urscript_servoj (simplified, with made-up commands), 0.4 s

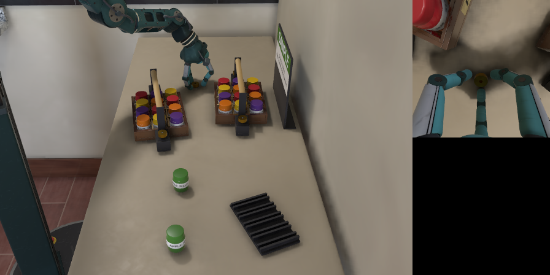R joints -22 28 47 -38 -52 -114, 544 128 857, 0 0 -100, -89 45 0, 42, tips 0 -29 152, 25 14 152, -26 15 152. Torso joints 843. Base. Camera -4 -1166 1632, 34 74 -59, 91 -42 -1
servoj([-0.3805, 0.4810, 0.8206, -0.6572, -0.9094, -1.9879])
rq_move(183)
set_thumb([0.000, -0.029, 0.152])
set_index([0.025, 0.014, 0.152])
set_middle([-0.026, 0.015, 0.152])
set_torso([0.843])
set_base([0.000, 0.000, 0.0000])

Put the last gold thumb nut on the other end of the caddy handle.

servoj([-0.3804, 0.4823, 0.8161, -0.6598, -0.9054, -1.9831])
rq_move(197)
set_thumb([0.000, -0.025, 0.152])
set_index([0.022, 0.012, 0.152])
set_middle([-0.022, 0.013, 0.152])
set_base([0.000, 0.000, -0.0003])
